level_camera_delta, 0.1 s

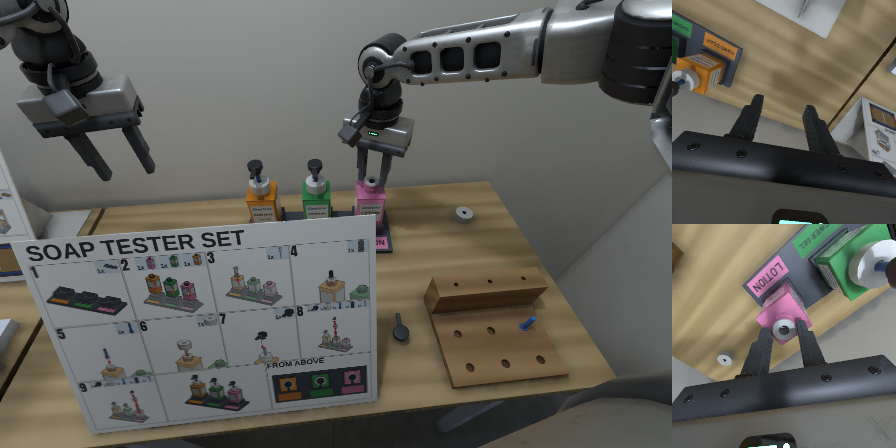R 71 383 460, 1 100 0, -91 1 40, 32. L -313 287 364, 0 100 0, -96 0 -28, 50. Base. Head -17 49. Camera 539, 0 75 66, 100 0 0

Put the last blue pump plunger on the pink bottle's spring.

R503487499 B500500500
